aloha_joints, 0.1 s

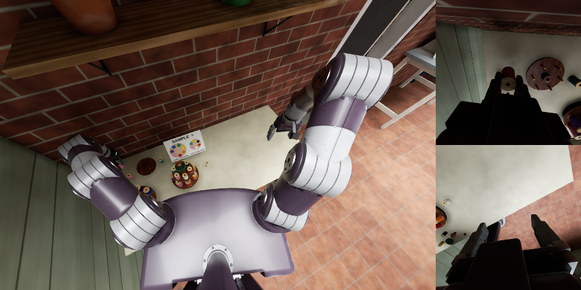R joints 25 18 20 107 0 35 -25, 386 -339 1132, 0 0 -100, 0 -100 0, 94. L joints 45 73 20 46 0 41 -32, 429 551 902, 1 0 -100, 22 -98 0, 31. Torso joints 879. Base. Camera 11 -5 1739, 51 -5 -86, -10 -100 0
[0.778, 1.271, 0.343, 0.808, 0.003, 0.709, -0.560, 0.33, 0.436, 0.311, 0.351, 1.870, -0.001, 0.610, -0.435, 1.00, 0.879, 0.000, 0.000, 0.000]

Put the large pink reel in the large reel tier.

[0.807, 1.081, 0.484, 1.005, 0.008, 0.566, -0.536, 0.23, 0.437, 0.310, 0.351, 1.870, 0.000, 0.610, -0.437, 1.00, 0.879, 0.000, 0.000, 0.000]
